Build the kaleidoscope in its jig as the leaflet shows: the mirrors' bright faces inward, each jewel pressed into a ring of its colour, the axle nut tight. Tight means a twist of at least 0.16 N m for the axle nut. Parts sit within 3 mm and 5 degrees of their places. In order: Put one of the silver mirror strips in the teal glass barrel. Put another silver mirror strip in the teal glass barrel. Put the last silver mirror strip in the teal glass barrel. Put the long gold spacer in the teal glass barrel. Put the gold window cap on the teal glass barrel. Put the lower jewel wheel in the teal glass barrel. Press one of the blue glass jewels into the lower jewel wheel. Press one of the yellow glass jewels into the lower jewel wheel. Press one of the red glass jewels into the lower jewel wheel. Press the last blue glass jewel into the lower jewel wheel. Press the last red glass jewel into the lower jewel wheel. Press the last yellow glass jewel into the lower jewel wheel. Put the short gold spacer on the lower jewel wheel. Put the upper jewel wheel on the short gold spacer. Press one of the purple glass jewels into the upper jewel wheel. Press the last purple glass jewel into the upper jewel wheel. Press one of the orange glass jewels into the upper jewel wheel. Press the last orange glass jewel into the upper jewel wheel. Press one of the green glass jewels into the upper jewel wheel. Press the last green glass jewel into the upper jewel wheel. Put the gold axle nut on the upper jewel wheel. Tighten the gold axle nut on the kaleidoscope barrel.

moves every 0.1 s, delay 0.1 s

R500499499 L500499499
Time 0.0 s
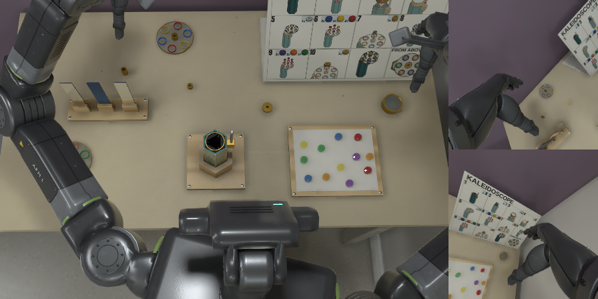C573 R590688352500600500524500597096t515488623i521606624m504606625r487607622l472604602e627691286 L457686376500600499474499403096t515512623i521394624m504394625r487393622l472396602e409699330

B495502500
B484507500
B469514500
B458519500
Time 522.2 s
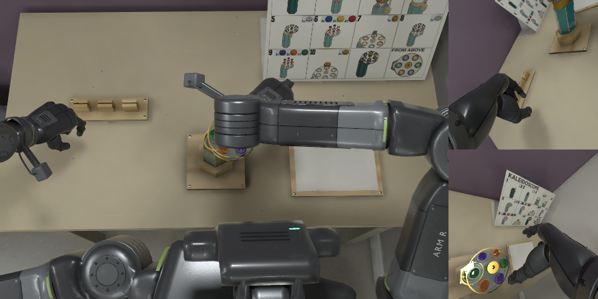C573 R522707332501600500559500580096t515488623i524605624m507606625r490540566l479539560e584647296 L418741330499600499434499425013t515473625i515433625m507456574r490460566l479461560e381703240

R529501507500483500500
R528501507500483500500
R528501507500483500500
R529500507500483500500e539519488
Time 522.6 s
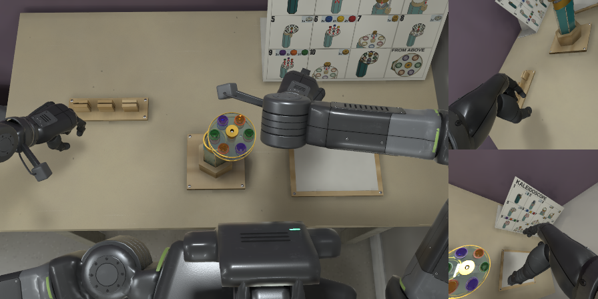C573 R533707335501600500537500593096t515488623i524605624m507607625r490540566l479539560e601650292 L418741330499600499434499425013t515473625i515433625m507456574r490460566l479461560e381703240

R529500507500483501500
R529501507500484501500
R525500506500486500500
R521500505500487500500
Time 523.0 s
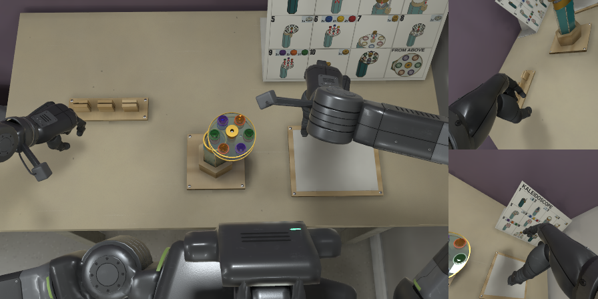C573 R544707338500600500514500599096t515488623i524605624m507607625r490540566l479539560e617658286 L418741330499600499434499425013t515473625i515433625m507456574r490460566l479461560e381703240

R515500504500490500500
R512500503500493500500
R507500501
hold
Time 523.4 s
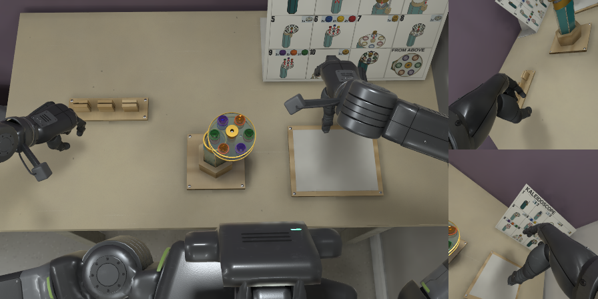C573 R551707340501600500499500600096t515488623i524605624m507607625r490540566l479539560e624662281 L418741330499600499434499425013t515473625i515433625m507456574r490460566l479461560e381703240

hold
hold
hold
hold
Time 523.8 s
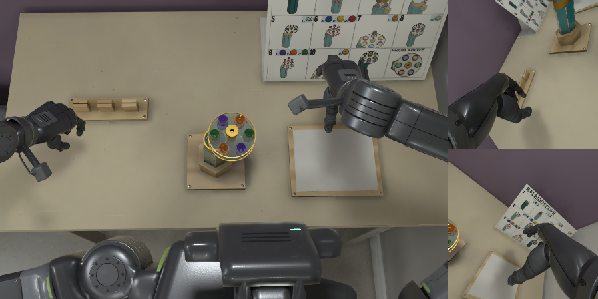C573 R551708340501600500498500600096t515488623i524605624m507607625r490540566l479539560e625663281 L418741330499600499434499425013t515473625i515433625m507456574r490460566l479461560e381703240

hold
hold
hold
hold
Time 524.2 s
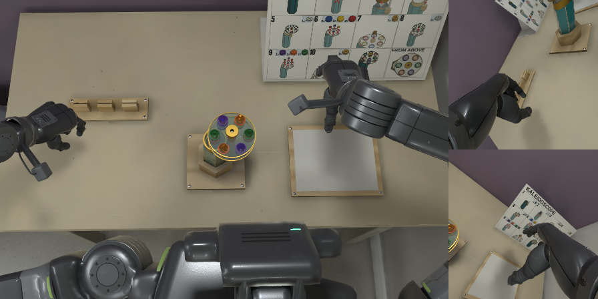C573 R551708340501600500498500600096t515488623i524605624m507607625r490540566l479539560e625663281 L418741330499600499434499425013t515473625i515433625m507456574r490460566l479461560e381703240

done
